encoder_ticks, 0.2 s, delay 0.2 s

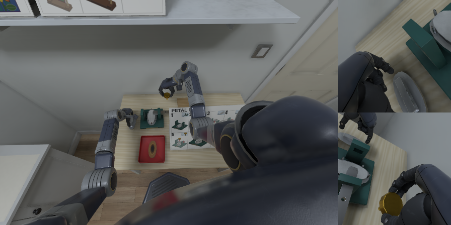R joints 19 37 0 66 34 -88 -65, 575 -262 191, 0 0 -100, 65 76 0, 33, tips 16 23 124, 23 71 125, 6 71 125, -11 43 56, -22 41 51. L joints -16 34 -3 46 9 -46 -14, 596 16 51, -3 4 -100, -88 47 5, 56, tips 15 1 124, 15 -96 126, 7 -43 74, -10 -40 66, -21 -39 59. Torso joints 759. Base. Head -27 57. Camera 98 -33 787, 49 -25 -84, -46 -89 0
2264,2472,2049,2804,2436,1043,1312,33,16,23,124,23,71,125,6,71,125,-11,43,56,-22,41,51,1867,2430,2012,2573,2147,1527,1891,56,15,1,124,15,-96,126,7,-43,74,-10,-40,66,-21,-39,59,759,0,0,2048,1740,2692

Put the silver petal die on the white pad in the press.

2264,2473,2049,2805,2436,1042,1313,18,17,53,114,21,55,121,6,56,120,-11,43,55,-21,41,52,1867,2438,2012,2508,2164,1585,1868,61,16,5,124,15,-98,125,7,-44,73,-10,-40,66,-21,-39,60,759,0,0,2048,1740,2692
